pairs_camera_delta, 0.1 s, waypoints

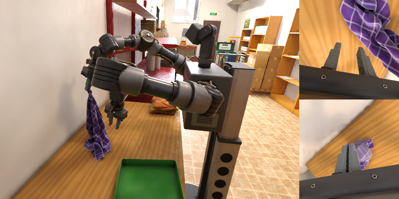R -352 -64 1014, -39 88 28, 53 -4 85, 2. L -192 137 961, -22 81 54, -87 -42 27, 34. Base. Camera 1414, 4 -93 -36

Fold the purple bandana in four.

R: position x=-1 y=+1 z=-4 rotation rx=-0.4 ry=-0.5 rz=-0.1 grip=-2 | L: position x=-1 y=+4 z=+7 rotation rx=+2.4 ry=-8.7 rz=-3.6 | base forward=+0 left=+0 turn_left=+0.0
